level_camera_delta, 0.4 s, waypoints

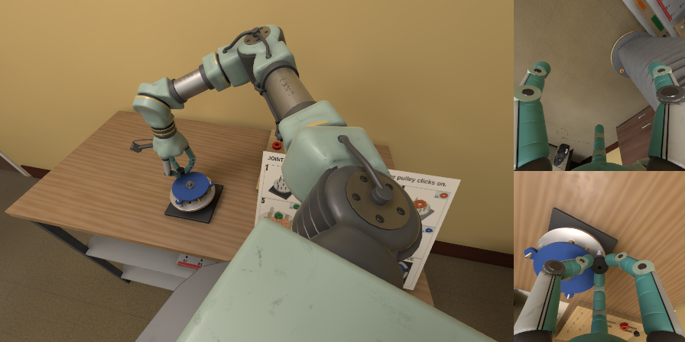R -241 516 467, 1 100 0, 26 0 97, 20, tips 0 -17 146, 16 8 146, -15 9 147. L -426 232 -158, 0 100 0, 53 0 85, 142, tips 0 82 147, 71 -41 147, -71 -41 147. Base. Head -58 48. Camera 616, 0 74 67, 100 0 0

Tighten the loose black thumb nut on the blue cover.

R500499500501608500485t500513494i484492492m517489490 L500500500500500500500 B500500500 E500500
